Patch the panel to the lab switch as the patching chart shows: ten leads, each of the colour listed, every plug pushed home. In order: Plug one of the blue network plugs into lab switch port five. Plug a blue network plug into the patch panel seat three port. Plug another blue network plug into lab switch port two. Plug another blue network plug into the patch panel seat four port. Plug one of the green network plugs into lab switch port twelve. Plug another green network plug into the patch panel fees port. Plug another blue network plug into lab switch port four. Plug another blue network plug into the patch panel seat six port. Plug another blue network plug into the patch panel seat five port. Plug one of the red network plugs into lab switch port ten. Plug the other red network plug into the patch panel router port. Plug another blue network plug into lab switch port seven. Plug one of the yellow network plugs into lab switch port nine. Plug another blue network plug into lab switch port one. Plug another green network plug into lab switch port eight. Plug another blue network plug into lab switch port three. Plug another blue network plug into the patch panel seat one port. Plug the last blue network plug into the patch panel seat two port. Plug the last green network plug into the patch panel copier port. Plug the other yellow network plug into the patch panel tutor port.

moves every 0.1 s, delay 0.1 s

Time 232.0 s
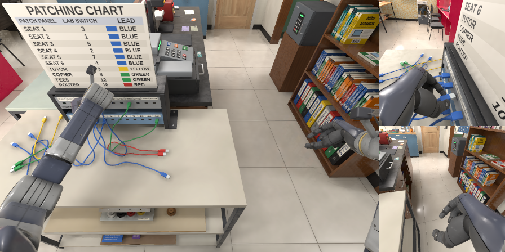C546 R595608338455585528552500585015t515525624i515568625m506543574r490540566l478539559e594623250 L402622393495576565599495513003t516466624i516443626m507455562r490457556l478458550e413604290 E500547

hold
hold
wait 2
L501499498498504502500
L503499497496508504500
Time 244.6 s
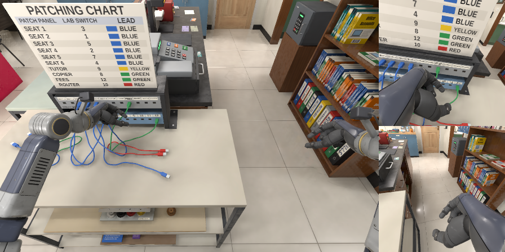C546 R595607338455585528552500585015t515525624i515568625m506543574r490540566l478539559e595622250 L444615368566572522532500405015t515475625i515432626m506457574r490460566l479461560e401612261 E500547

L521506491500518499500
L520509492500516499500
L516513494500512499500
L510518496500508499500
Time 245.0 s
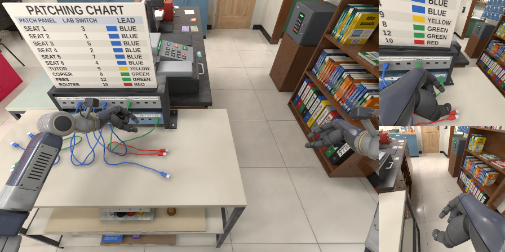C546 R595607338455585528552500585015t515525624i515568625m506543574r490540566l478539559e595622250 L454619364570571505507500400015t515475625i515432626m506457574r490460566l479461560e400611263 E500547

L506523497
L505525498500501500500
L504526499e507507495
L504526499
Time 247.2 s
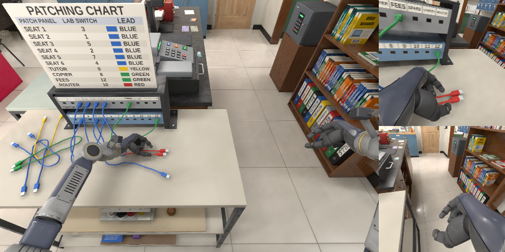C546 R595608338455585528552500585015t515525624i515568625m506543574r490540566l478539559e594623250 L460656363571570501502499400015t515475625i515432626m506457574r490460566l479461560e413622259 E500547

L507502499t500495500i500504500
L514504500t500494499i500506499
L519505500t501481494i502518494m500500498r500500498l500500498
L519506499501501501500t500495500i500505500m500500501r500499500l501500500
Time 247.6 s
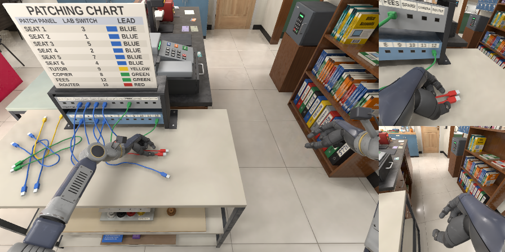C546 R595608338455585528552500585015t515525624i515568625m506543574r490540566l478539559e594623250 L464657364571570501502499400008t515469624i516437625m506457574r490460566l479461560e414622260 E500547

L515508499r500500501l500500501
L509509499t499504503i499496503r500500501l500500501
L503508499t499498501i500503501
L500506499t502485495i503516495m500500498r500500498l500500499
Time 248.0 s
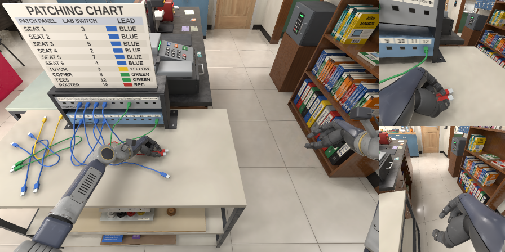C546 R595608338455585528552500585015t515525624i515568625m506543574r490540566l478539559e594623250 L469661364571571501501500400001t515465625i516441626m506457575r490460567l479461560e416623261 E500547

L502505495t503470487i505529486m500500497r500500497l500500497
L505503492t500502501i499497501m500499500r499500500l501500500
L508502490i499496501r500500501l500500501e501503493
L511502488t499505502i498496501m500500502
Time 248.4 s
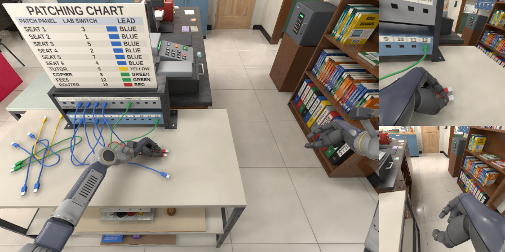C546 R595608338455585528552500585015t515525624i515568625m506543574r490540566l478539559e594623250 L470661362571571501501501400000t516458623i517446625m506456573r490460565l479461558e417624259 E500547

L511503488t498506501
L509502489t499504500i499497500
L505497492t500502500
L500492496t500502500i499496500
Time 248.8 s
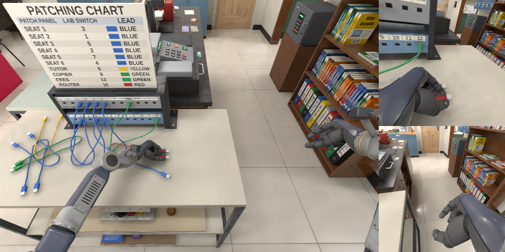C546 R595607338455585528552500585015t515525624i515568625m506543574r490540566l478539559e594622250 L474661359570571501501501400001t515465625i516442626m506456575r490460566l478461559e419626256 E500547

L488489499t500506500i498492500
L478490499t500503500i499497500
L475492499t500508500i499493500
L479494499i500495500
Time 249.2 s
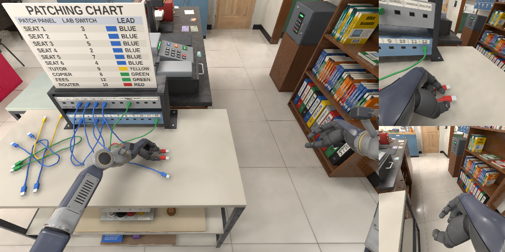C546 R595607338454585528552500585015t515525624i515568625m506543574r490540566l478539559e594622250 L468657358570571501501500400007t515469625i515437626m506456575r490460566l478461559e417625254 E500547

L488497499
Le495497501
hold
hold
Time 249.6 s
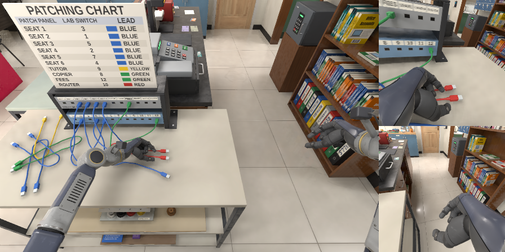C546 R595607338455585528552500585015t515525624i515568625m506543574r490540566l478539559e595622250 L464656358570571501501500400015t515474625i515432626m506456575r490460566l478461559e415624254 E500547

L505502500500502500500t501499500i500501500
L510505501500505500500t501498500i500502500
L516508501500508500500t500498500
L519511501500510500500t500498499i500502499
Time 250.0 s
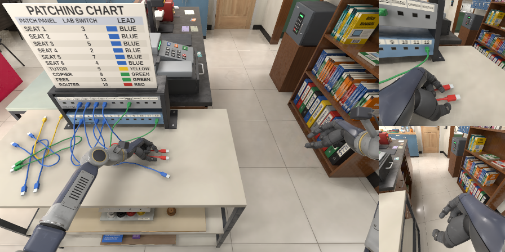C546 R595607338455585528552500585015t515525624i515568625m506543574r490540566l478539559e595622250 L467658358570571497496500400014t515473625i515433626m506457574r490460566l478461559e415624256 E500547

L515512501500508500500t500499500
L509512501500504500500t500495500i500505500
L505509500i500503500
L502506499t500495500i500504500
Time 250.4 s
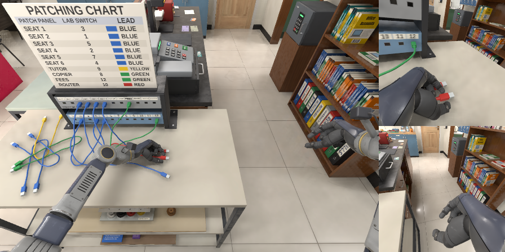C546 R595607338455585528552500585015t515525624i515568625m506543574r490540566l478539559e594622250 L473663359570571490486500401009t516470625i516436625m506457574r490460566l478461559e415622262 E500547

L501505499t499495500i500505500
L501504500t498495499i500504500
Lt498494499i500505500
Lt498493498i500506498
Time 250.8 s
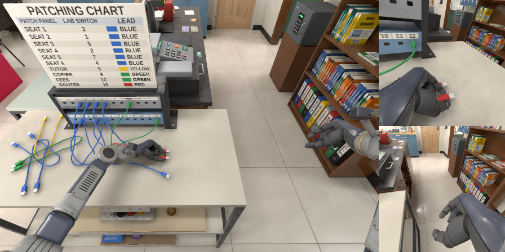C546 R595607339455585528552500585015t515525624i515568625m506543574r490540566l478539559e594622251 L473663360570571491486500401003t517466625i516440626m506457574r490460566l478461559e416623263 E500547

Lt499482494i502516494m500500497r500500498l501500498
Lt501472488i505526488r500500497
L501503497t502470487i506528487m500500497l501500497
L501501497m500500497r500500497
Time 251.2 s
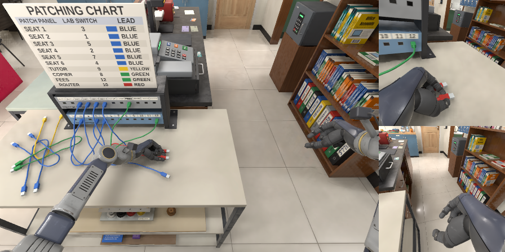C546 R595607339454585528552500585015t515525624i515568625m506543574r490540566l478539559e594622250 L473663360570571491487501401000t517464624i516441625m506456572r490460564l479461558e416623263 E500547

L500497497m500500497r500500497l500500498
L500492497m500500497r500500497l500500498
L500489498t501474489i505525489m500500497r500500497l500499498
L500489499t500482493i503517493m500500497r500500497l501499498
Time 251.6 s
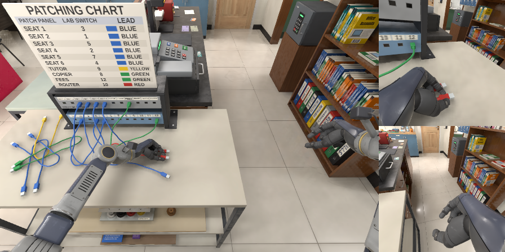C546 R595607338455585528552500585015t515525624i515568625m506543574r490540566l478539559e595622250 L473661359570571490486500401000t517464624i516442625m506456569r490460560l479461555e416622262 E500547

L499493499t500486495i502513495m500500497l500499498
Lm500500497r500499498l500499498
L500499499m500500497
L500499499l500499499
Lm500499498r499499499l500499499
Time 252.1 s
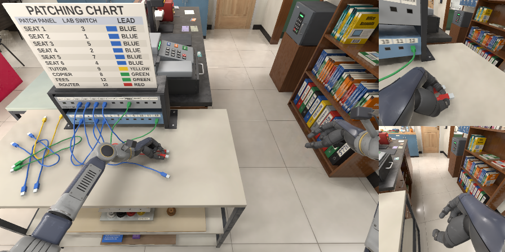C546 R595607338455585528552500585015t515525624i515568625m506543574r490540566l478539559e594622250 L473659359570571490486500401001t516464624i516441625m506456564r491459557l479459552e415622262 E500547

L499495500500498500500e496498499
L498490501500494500500e496499496
L497484503500489500500r500498499
L497479505500486501500
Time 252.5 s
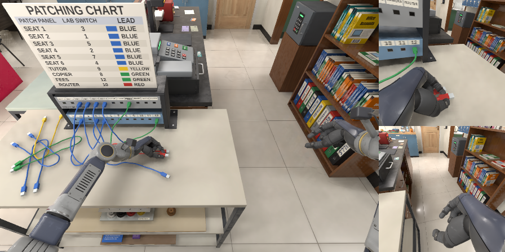C546 R595607338455585528552500585015t515525624i515568625m506543574r490540566l478539559e594622250 L473657360570571493490500400001t516464624i516441625m506455563r490459556l478458551e414622261 E500547

L497475508500483501500
L496474509500482501500t500485495i503516495
L496474510500482501500t500486495i502514495
L496475511500482501500
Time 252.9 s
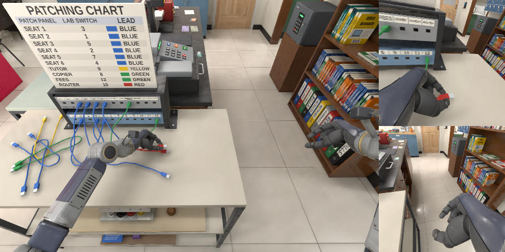C546 R595607338455585528552500585015t515525624i515568625m506543574r490540566l478539559e594622250 L471647364569572510515500401001t516464624i516441625m506455563r490457556l478458551e416623259 E500547

L495475511500481501500t501485495i503516494
L495475511500481501500t501486496i503514495
L494476512501481501500
L492478513501481501500t501483494i502517494
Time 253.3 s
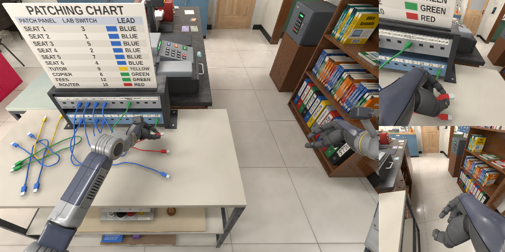C546 R595607338455585528552500585015t515525624i515568625m506543574r490540566l478539559e594622250 L469636370562573528541500409002t516464624i517441626m506455563r490457556l478458551e420625261 E500547

L490481514500481501500t501484494i501516494e503494520
L489483514500482501500t502482493i502518493e501492522
L487484513500482501500t503484495i503517494e503492522
L487485511500481501500t502487496i502515495e504492522
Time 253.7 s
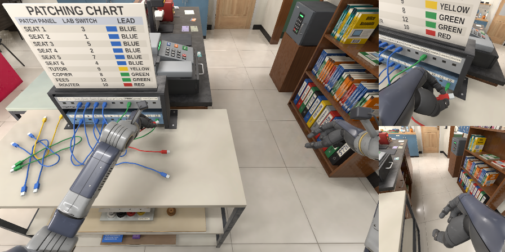C546 R595608338455585528552500585015t515525624i515568625m506543574r490540566l478539559e594622250 L464628377551574545565501424001t515464624i516440626m506455563r490457556l478458551e422623269 E500547

L486485510500481501500
L486486508499482501500t502485494i503516494
L485486505499482501500t502486495i503514495
L484488502499481501500
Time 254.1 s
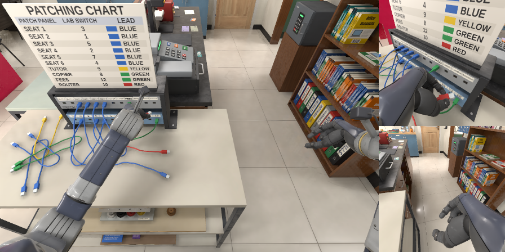C546 R595607338455585528553500585015t515525624i515568625m506543574r490540566l478539559e594622250 L458622382535575556584502445001t516464625i516441626m506455562r490457556l478458551e424620278 E500547

L484490496500481500500t502483494i502517493
L485494492500482501500t502480493i502520492
L488501490499483501500t502483494i502517493
L491510491499484501500t503480493i504519493e506498506
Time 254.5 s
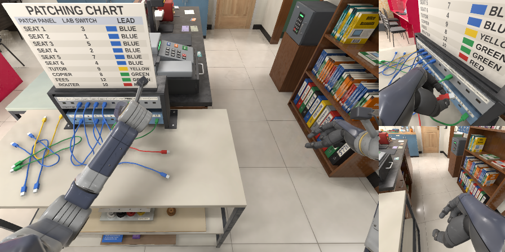C546 R595607338455585528552500585015t515525624i515568625m506543574r490540566l478539559e594622250 L450617381518575563596502471001t516464624i516441625m506455562r490457556l478458551e428617284 E500547

L494520497499486500500t502482494i503517494
L497527503499488500500t502486495i501514495
L499532507499490501500t502487496
L500533509499492501500
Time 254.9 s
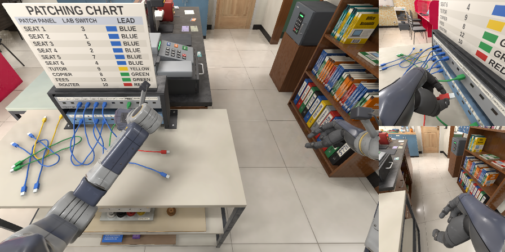C546 R595607338455585528552500585015t515525624i515568625m506543574r490540566l478539559e594622250 L447625380503576564600502492001t516464624i516440626m506455562r490457556l478458551e431617286 E500547

L500532513500493500500t502485495i503516494
L499529516500495500500t502482493i503519493
L499525518t502479492i504521492
L500520518t502476490i504524490e506490513
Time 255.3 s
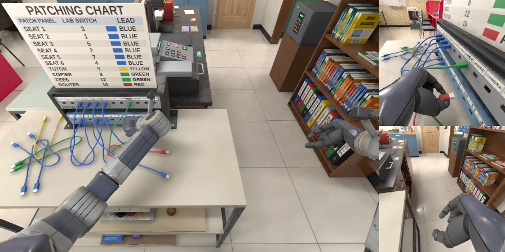C546 R595607338455585528553500585015t515525624i515568625m506543574r490540566l478539559e594622250 L447640386496577564600503503001t517464625i516441626m506455562r490457556l478458551e436616289 E500547

L500514514t503474489i505526488
L499508509t503471487i503529485
L499503504t504475489i502526487
Lt503483494i503518493
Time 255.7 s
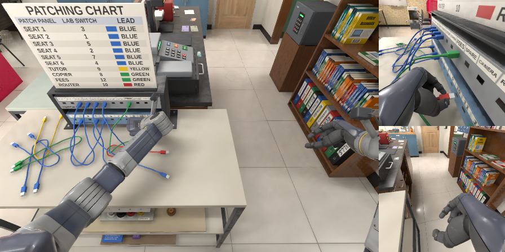C546 R595608338455585528552500585015t515525624i515568625m506543574r490540566l478539559e594622250 L447647393495577564600503503001t516464624i517441626m506455562r490457556l478458551e438613293 E500547

Lt502486495i502513495
hold
hold
L499501499498500500500
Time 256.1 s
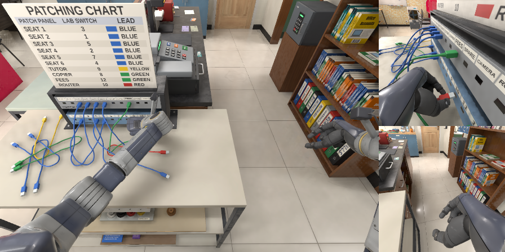C546 R595608338455585528552500585015t515525624i515568625m506543574r490540566l478539559e594623250 L447647394496577564600503503001t517464624i516441625m506455562r490457556l478458551e439613293 E500547

L499501500496500500500
L500500501
L500500501
hold
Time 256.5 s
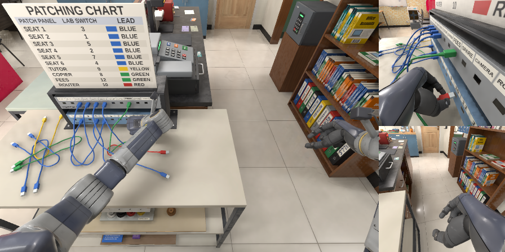C546 R595608338455585528552500585015t515525624i515568625m506543574r490540566l478539559e594622250 L447648394496579561600503503001t517464624i516441625m506455562r490457556l478458551e439612295 E500547

hold
hold
hold
hold
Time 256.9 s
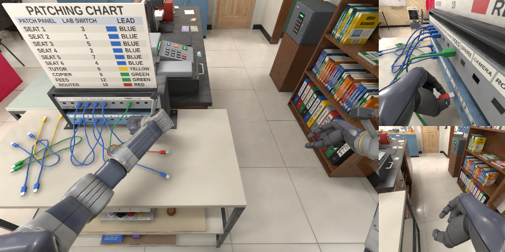C546 R595608338455585528552500585015t515525624i515568625m506543574r490540566l478539559e594622250 L447648394496579561600503503001t517464624i516441625m506455562r490457556l478458551e439612295 E500547

Lt500486495
hold
hold
L500499500
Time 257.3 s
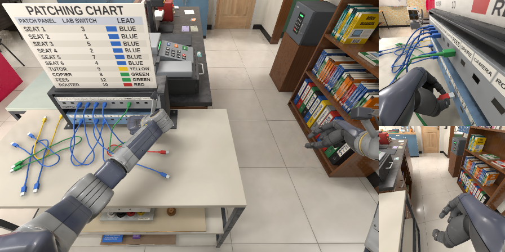C546 R595608338455585528552500585015t515525624i515568625m506543574r490540566l478539559e594622250 L447648394496579561600503503001t517464624i516441625m506455562r490457556l478458551e439612295 E500547

L500499501
L500499502
hold
L499499500
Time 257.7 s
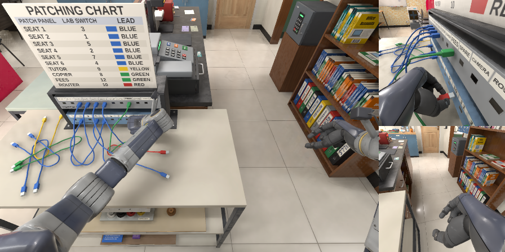C546 R595608338455585528552500585015t515525624i515568625m506543574r490540566l478539559e594623250 L447648395496579561600503503001t517464624i516441625m506455562r490457556l478458551e440611296 E500547

hold
hold
L499499497
L499499494501500500500
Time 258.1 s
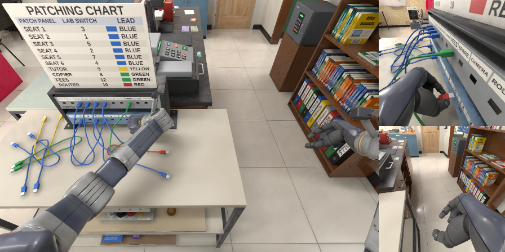C546 R595608338455585528552500585015t515525624i515568625m506543574r490540566l478539559e594623250 L447648395496579561600503503001t516464624i516441625m506455562r490457556l478458551e440611296 E500547

hold
hold
L499499499
L499500500
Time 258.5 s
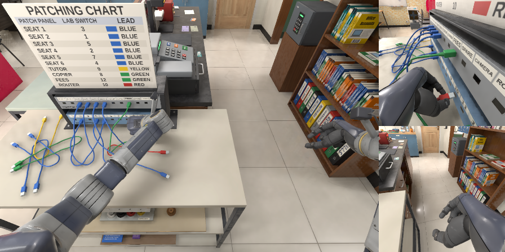C546 R595608338454585528552500585015t515525624i515568625m506543574r490540566l478539559e594622250 L447647394496579562600503503001t516464624i516441625m506455562r490457556l478458551e439612295 E500547

hold
hold
hold
hold
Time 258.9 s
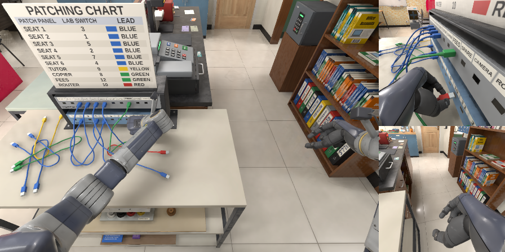C546 R595608338455585528552500585015t515525624i515568625m506543574r490540566l478539559e594622250 L447648394496579562600503503001t516464624i516441625m506455562r490457556l478458551e439612295 E500547

hold
hold
hold
hold
hold
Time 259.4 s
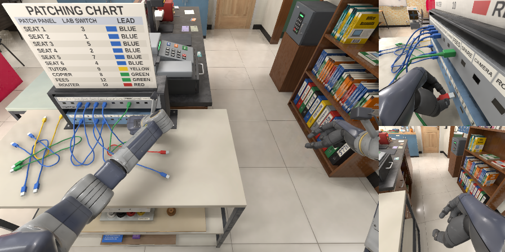C546 R595608338455585528552500585015t515525624i515568625m506543574r490540566l478539559e594623250 L447648394496579562600503503001t516464624i516441625m506455562r490457556l478458551e439612295 E500547

L500499500
L499499502
L499498503
hold
L499499500
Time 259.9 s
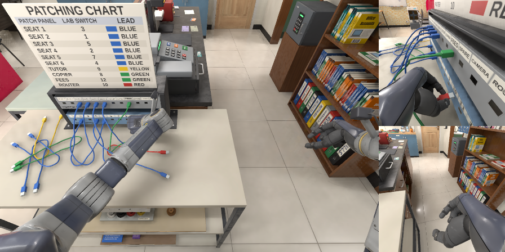C546 R595608338455585528552500585015t515525624i515568625m506543574r490540566l478539559e594623250 L447647395496579562600503503001t516464624i516441625m506455562r490457556l478458551e440611295 E500547

hold
L499499499
hold
hold
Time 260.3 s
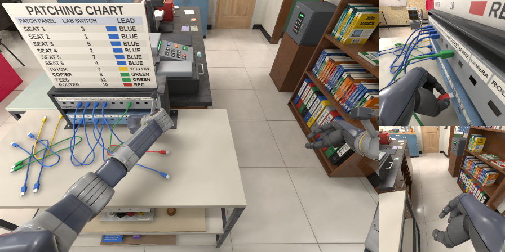C546 R595608338455585528552500585015t515525624i515568625m506543574r490540566l478539559e594623250 L447647396496579562600503503001t516464624i516441625m506455562r490457556l478458551e440611296 E500547

L500499500500498499500
L501500502500497499500
L501500503500497500500
L501499503500497500500
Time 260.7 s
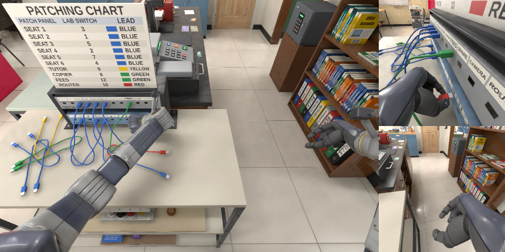C546 R595608338455585528552500585015t515525624i515568625m506543574r490540566l478539559e594623250 L447647396494579561600503506001t516464624i516440625m506455562r490457556l478458551e441610297 E500547

Lt502484495i503518494
Lt502481493i504520492
Lt502478492i504523491
Lt503476490i505526489
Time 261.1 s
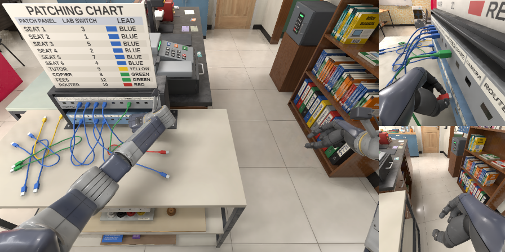C546 R595608338455585528552500585015t515525624i515568625m506543574r490540566l478539559e594622250 L447647397493579561600503508001t516464624i517440626m506455562r490457556l478458551e443609298 E500547

Lt503474488i502529486
Lt504468484i504534481
L501500502501498500500t504472487i506530485
L502500505501496500500t504469485i506533482
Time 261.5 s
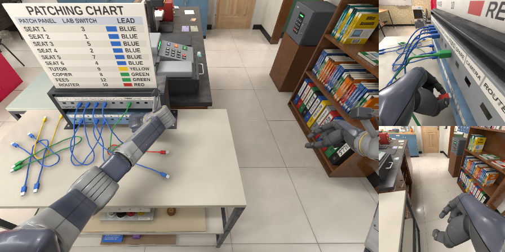C546 R595608338455585528552500585015t515525624i515568625m506543574r490540566l478539559e594622250 L447647397493579561600503508000t516463624i516441626m506455562r490457556l478458551e443609298 E500547

L502500508t506465482i508537479
L502500510t507462479i509540476
hold
L501500504i509540476
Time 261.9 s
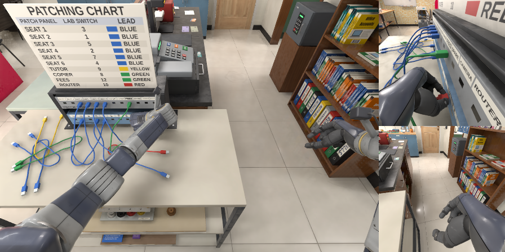C546 R595607339455585528552500585015t515525624i515568625m506543574r490540566l478539559e594623251 L448647400490579561599503512000t514462624i515440626m506455562r490457556l478458551e446606302 E500547

L499500500500504500500t508464480
L498500495500506500500
L498500495
Lt506466482i508538478
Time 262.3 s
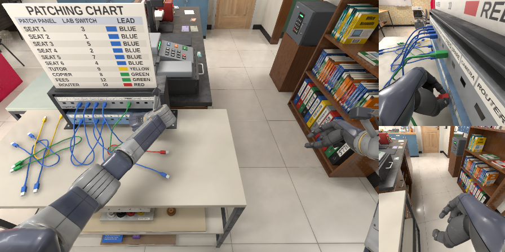C546 R595608338454585528552500585015t515525624i515568625m506543574r490540566l478539559e594622250 L447647398493579561600503507000t516462624i516440626m506455562r490457556l478458551e444608299 E500547

Lt506465481i509539477
Lt506463479i509540475
Lt504471486i506532484
Lt501490496i502512496
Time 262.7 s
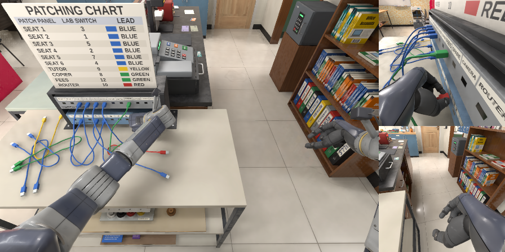C546 R595608338455585528552500585015t515525624i515568625m506543574r490540566l478539559e594622250 L447647398493579561600503507000t517462624i516440626m506455562r490457556l478458551e443608298 E500547

Lt500501500i500499500
Lt500502500i500498500
Lt500502500i500497500
Lt500503500i500496500
Lt499507500i499494499m500501505r500502504l501502502
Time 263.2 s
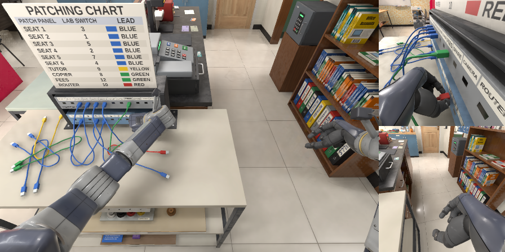C546 R595608338454585528552500585015t515525624i515568625m506543574r490540566l478539559e594623250 L447647398493579561600503507005t517465624i516437626m506455562r490457556l478458551e443608299 E500547

Li499497499m500501504r500501504l500501503
Lt499504500i499500500m500501508r500502507l501502506
Lm500500505r500500504l500501504
Lr500500503
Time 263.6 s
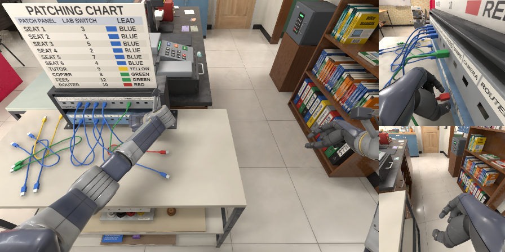C546 R595608338454585528552500585015t515525624i515568625m506543574r490540566l478539559e594623250 L447647398493579561600503507012t516472624i515433625m506457569r490459562l479460556e443608298 E500547

Lm500500502r500500502l500500502
Lm500500503
L499496497r500500502l500500502
L499492494500501500500m500500502r500500502
L499485488500503500500r500501501
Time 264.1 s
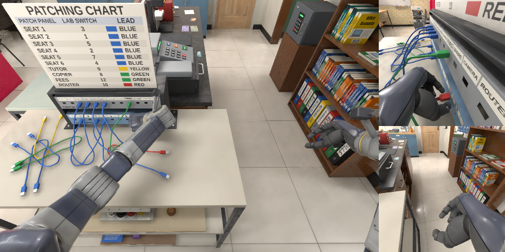C546 R595608338455585528552500585015t515525624i515568625m506543574r490540566l478539559e594622250 L447647398493579561600503507012t516472624i515434626m506457573r490459564l478460558e443609298 E500547

L499479483501505499500r500501501
L497474482501509499500e479511485
L497472482501513500500e476510483
L497471483501516500500
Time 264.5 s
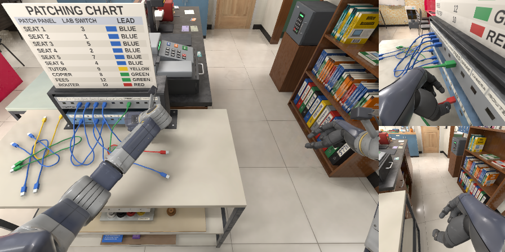C546 R595607338454585528552500585015t515525624i515568625m506543574r490540566l478539559e594622250 L447638392499578562600502499012t516472624i515434626m507457574r490460566l478460559e436613293 E500547

L498471484501518499500
L498471484501518499500
L497472484502518499500t499502500i500499500
L497476485502518499500
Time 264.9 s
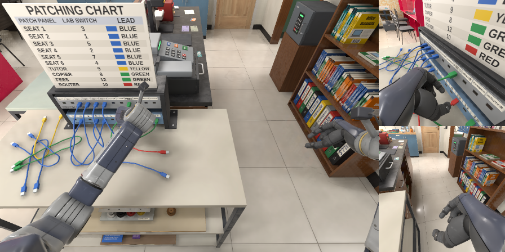C546 R595607338454585528552500585015t515525624i515568625m506543574r490540566l478539559e594622250 L447625385516577561596502473012t516472624i515434626m507457574r490460566l478460559e427617284 E500547

L499481487501518499500t499503500i500498500
L501488489501518499500e487503485
L503494490501518499500t500501500e488503484
L504498491501519499500
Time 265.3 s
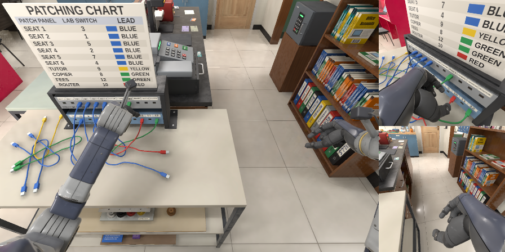C546 R595607338454585528552500585015t515525624i515568625m506543574r490540566l478539559e594622250 L448617379533576556585501448015t515475624i515432626m507457574r490460566l478460559e422620276 E500547

L504499492501519499500
L503500493501518499500
L503500494501518499500
L504501494501518498500
